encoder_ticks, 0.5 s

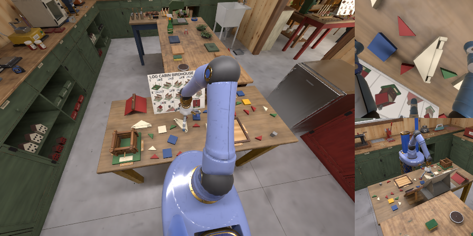R joints 9 37 16 112 -26 33 -75, 493 7 58, 2 -8 -100, -17 98 -8, 142, tips 0 -104 131, 90 52 132, -90 52 133. Torso joints 596. Base. Head -8 55. Camera 12 141 770, 57 -8 -82, -14 -99 0
2155,2474,2228,3323,1751,2429,1198,142,0,-104,131,90,52,132,-90,52,133,596,0,0,2048,1957,2674

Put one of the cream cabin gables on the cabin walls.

2200,2477,2275,3338,1683,2414,1023,142,0,-104,131,90,52,132,-90,53,132,596,0,0,2048,1956,2674
